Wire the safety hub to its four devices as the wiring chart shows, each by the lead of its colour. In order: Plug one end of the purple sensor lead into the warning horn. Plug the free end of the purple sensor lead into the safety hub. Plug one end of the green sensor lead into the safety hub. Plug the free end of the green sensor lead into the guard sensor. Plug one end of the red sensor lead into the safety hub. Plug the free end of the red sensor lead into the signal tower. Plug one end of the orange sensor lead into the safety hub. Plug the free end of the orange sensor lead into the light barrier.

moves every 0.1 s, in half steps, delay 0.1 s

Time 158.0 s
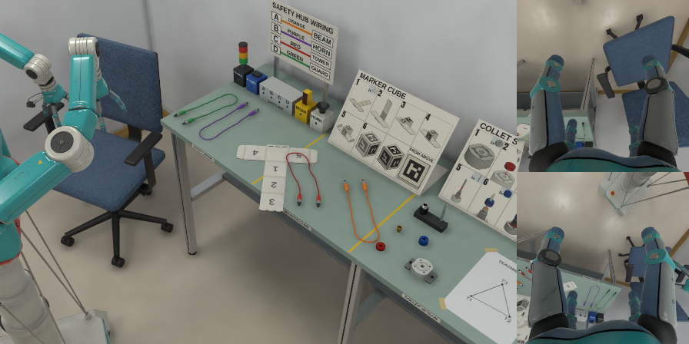C543 R385744578500600500466500594126t500427623i572500623m500572623r428500623e384722513 L324805665516598514401515505126t500573623i573500623m500427623r427500623e251720667

L497494499
hold
hold
hold
B502500498
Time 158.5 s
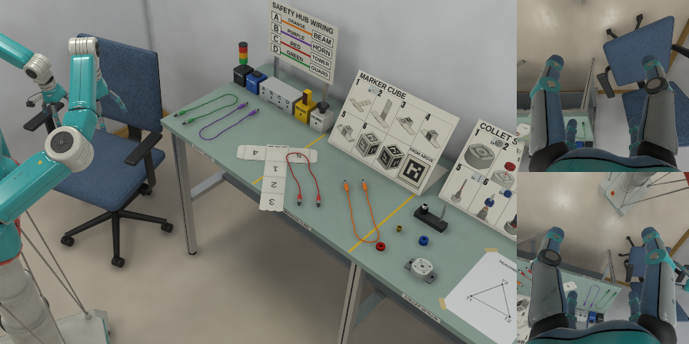C543 R385744578500600500466500594126t500427623i572500623m500572623r428500623e384722513 L324805665516598514401515505126t500573623i573500623m500427623r427500623e251719667

B510500492
B522500483
B533499472
L511500503499500503500 B543499463
R506498499 B552499458
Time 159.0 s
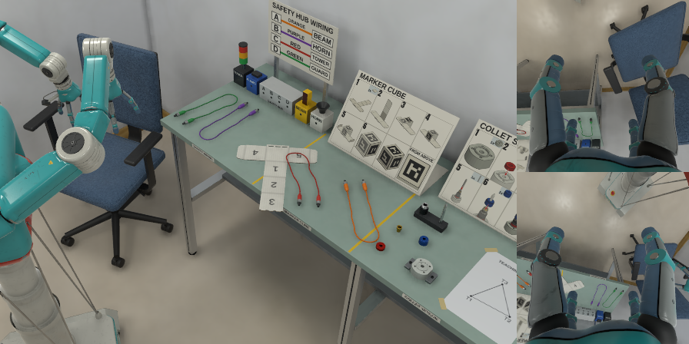C543 R401744576500600500473500596126t500427623i572500623m500572623r428500623e396722511 L346805666516598513402515512126t500573623i573500623m500427623r427500623e274720674

L500498500 B559497453
B563496451
L506496498 B563496451
B562495455
B558494466
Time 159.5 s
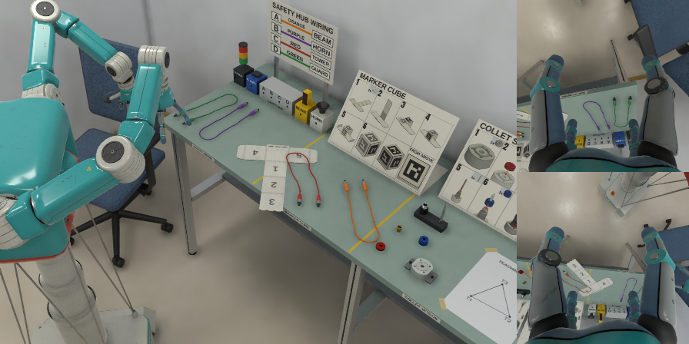C543 R440744563500600500493500600126t500427623i572500623m500572623r428500623e421722501 L405805663518598509406514532126t500573623i573500623m500427623r427500623e336721685

B551493477
L496496499 B542492487
R492496503 L492496501 B532491498
R489494504 B521491508
B511490518
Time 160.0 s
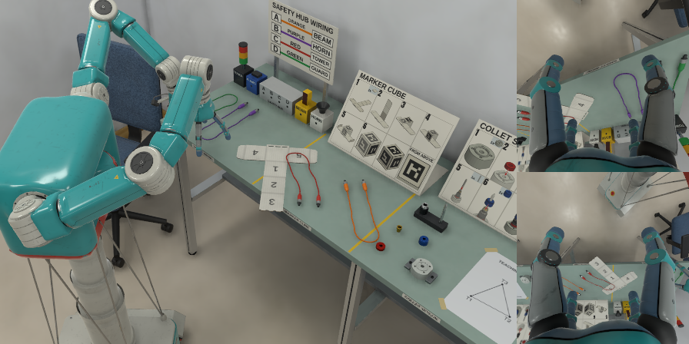C543 R463744554500600500504500600126t500427623i572500623m500572623r428500623e436722494 L438805656519598507410514542126t500573623i573500623m500427623r427500623e372720686

B509490523
B516491519
L504498501 B526492526
L510500500 B536493540
B545495552
